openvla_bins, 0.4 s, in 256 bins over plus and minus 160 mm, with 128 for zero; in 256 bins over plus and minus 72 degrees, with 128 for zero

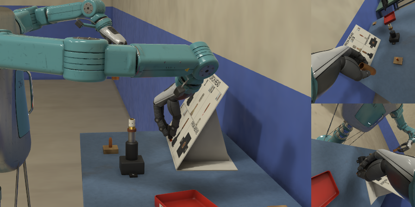R 37 70 1333, 10 94 33, -73 -16 67, 2, tips 15 39 124, 23 55 125, 6 57 125. L -142 -138 1845, -1 98 22, -87 -12 48, 18, tips 16 -30 124, 25 -63 125, 6 -63 124. Base. Camera 545, 2 -98 -22

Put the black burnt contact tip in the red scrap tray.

158 188 79 135 182 126 0 128 128 128 128 128 128 128 128 128 128 128 128 128 128 128 8 128 127 127 128 128 128 128 128 128 128 128 128
